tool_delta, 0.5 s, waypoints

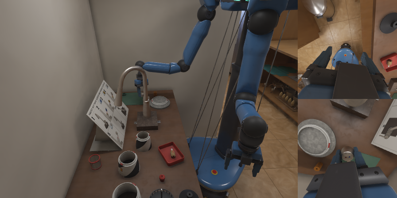R -80 673 1193, 2 99 -16, -86 -7 -50, 40. L 345 634 473, 0 100 0, -93 0 36, 94. Base. Camera 780, -2 51 86, 100 4 0

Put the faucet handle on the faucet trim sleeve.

R519500470500523563490 L500500500 B500500500
